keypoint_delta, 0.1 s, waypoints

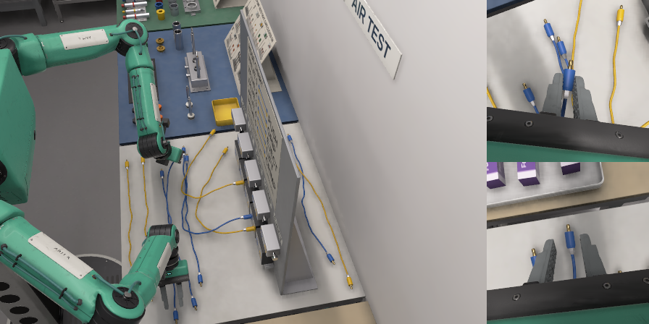R -201 1295 575, 11 82 -56, -98 -1 -19, 31. L -236 1238 1099, 23 82 52, 91 0 -40, 13. Base. Camera 1355, 0 76 65, 100 0 0

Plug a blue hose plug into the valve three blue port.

R500500500 L503496483505500493532500488 B500500500
